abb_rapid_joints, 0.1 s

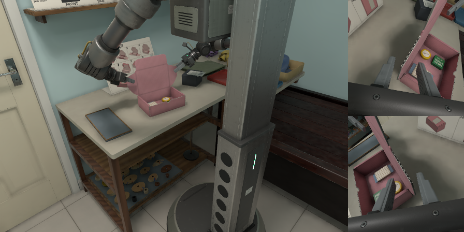R joints 18 21 -14 77 -63 -12 19, 537 -142 171, 34 77 -54, 88 -46 -10, 40. L joints 34 27 -36 59 -62 7 16, 566 158 170, 20 -82 -54, -95 -29 9, 41. Torso joints 945. Base. Camera -575 685 676, 69 -50 -52, -60 -80 -3
T_ROB_R: MoveAbsJ [17.7,20.8,-13.9,76.6,-62.9,-12.3,19.2], vmax, fine, tool0;
T_ROB_R: g_MoveTo 40.0;
T_ROB_L: MoveAbsJ [34.4,26.9,-36.4,58.8,-61.9,7.5,15.8], vmax, fine, tool0;
T_ROB_L: g_MoveTo 40.5;
Set_torso [945.3];
Set_base [0.0,0.0,0.0];

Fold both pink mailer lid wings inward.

T_ROB_R: MoveAbsJ [16.5,19.9,-13.6,81.7,-63.2,-20.2,23.6], vmax, fine, tool0;
T_ROB_R: g_MoveTo 22.0;
T_ROB_L: MoveAbsJ [32.1,27.6,-35.2,66.4,-61.0,-0.4,21.9], vmax, fine, tool0;
T_ROB_L: g_MoveTo 22.3;
Set_torso [946.3];
